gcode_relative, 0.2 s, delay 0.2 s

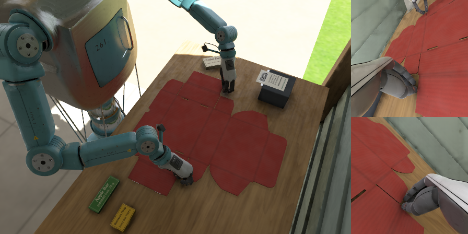R 482 -197 795, 1 1 -100, 100 0 1, 4, tips 15 39 124, 21 58 126, 4 57 125. L 477 250 795, 1 0 -100, -64 77 0, 3, tips 15 -38 124, 21 -57 125, 4 -57 125. Base. Camera 635 -550 1689, -26 52 -81, 90 44 0

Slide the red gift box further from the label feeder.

T1 G91 G1 X-23.2 Y1.4 Z1.0 A0.0 B0.0 C0.0 S7.9
T1 M100 (thumb) 0.3 -1.2 -0.1
T1 M100 (index) 0.0 -1.0 0.0
T1 M100 (middle) 0.0 -1.1 0.0
T2 G91 G1 X-22.7 Y2.9 Z0.4 A0.0 B0.0 C0.0 S7.8
